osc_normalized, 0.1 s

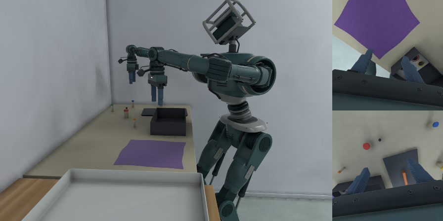R 419 -540 1056, 0 0 -100, -48 -88 0, 88. L 480 55 1044, 0 0 -100, 0 -100 0, 68. Base. Camera 895 1083 1284, -39 -88 -25, -91 41 0

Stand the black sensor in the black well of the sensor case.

[0.060, 0.005, -0.124, 0.000, 0.000, 0.000, 0.05, 0.093, 0.115, 0.000, 0.000, 0.000, 0.000, 0.17, 0.000, 0.000, 0.000]
